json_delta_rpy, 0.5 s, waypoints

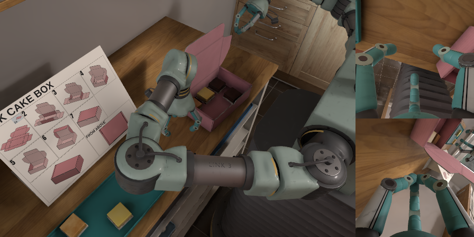R 502 -321 1013, 14 80 -58, 10 58 81, 0, tips 0 -3 146, 2 7 147, -8 4 146. L 423 187 977, 0 0 -100, 79 -62 0, 72, tips 0 44 147, 38 -22 147, -38 -22 146. Base. Camera 103 619 1686, 37 -50 -78, -79 -61 1

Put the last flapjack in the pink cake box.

{"right": {"position": {"x": 0.0, "y": 0.8, "z": 0.2}, "rotation": {"roll": -0.1, "pitch": 0.0, "yaw": 0.0}, "grip": 0.23, "thumb": {"thumb_x": 0.0, "thumb_y": 22.8, "thumb_z": -16.0}, "index": {"index_x": -27.6, "index_y": -21.4, "index_z": -26.8}, "middle": {"middle_x": 29.3, "middle_y": -15.9, "middle_z": -24.6}}, "left": {"position": {"x": 29.0, "y": 219.6, "z": -16.4}, "rotation": {"roll": 0.0, "pitch": -0.1, "yaw": -34.2}, "thumb": {"thumb_x": 0.0, "thumb_y": 0.2, "thumb_z": 0.0}, "index": {"index_x": 0.3, "index_y": -0.1, "index_z": 0.0}, "middle": {"middle_x": 0.1, "middle_y": 0.2, "middle_z": 0.1}}, "base": {"forward": -0.1, "left": 0.0, "turn_left": 0.0}}
